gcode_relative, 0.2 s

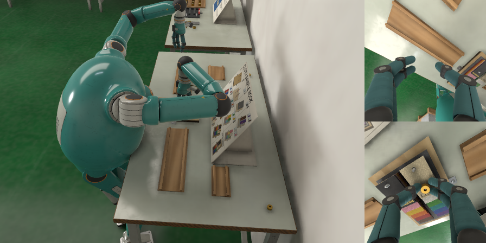R 354 21 909, -1 0 -100, -77 -64 1, 14, tips 0 -16 146, 12 14 147, -12 15 147. L 450 380 1042, 0 0 -100, 13 -99 0, 40, tips 0 29 145, 12 -28 146, -12 -28 146. Base. Camera -58 -1113 1813, 26 72 -64, 94 -33 1

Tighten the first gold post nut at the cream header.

T1 G91 G1 X0.1 Y0.1 Z-0.9 A0.0 B0.0 C0.0 S0.0
T1 M100 (thumb) 0.0 8.9 -4.6
T1 M100 (index) 0.0 -5.8 -3.5
T1 M100 (middle) 0.0 -7.8 -3.0
T2 G91 G1 X0.0 Y0.0 Z0.0 A0.0 B0.0 C0.0 S39.6
